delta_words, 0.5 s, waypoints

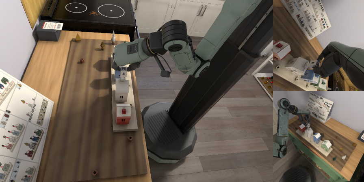R 18 462 476, -4 91 42, -100 0 -8, 10, tips 20 36 148, 21 77 150, 8 54 76, -14 52 68. Base. Camera 695, 12 78 61, 99 -15 0

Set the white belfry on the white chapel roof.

R down 17 away 4 tipaway 0 close 10t501507499i501495498m500499501r500499501 B500500500
